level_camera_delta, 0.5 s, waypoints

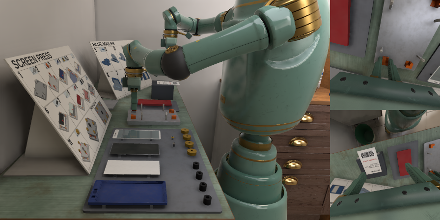R 28 151 1180, 0 100 0, 5 0 -100, 110. L -109 292 931, 0 100 0, 10 0 -99, 17. Base. Camera 334, 2 31 95, 100 -5 0

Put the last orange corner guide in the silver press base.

R500500500 L499503499500500500496 B500500500
